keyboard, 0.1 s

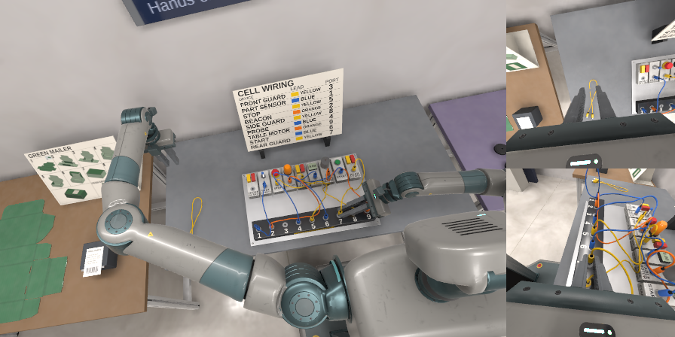R 181 1091 358, -74 67 -10, -13 0 99, 13. L -443 885 518, 0 100 0, 99 0 13, 26. Base. Camera 1163, -13 88 46, 99 15 0

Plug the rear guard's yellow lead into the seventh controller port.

R> f5 x13
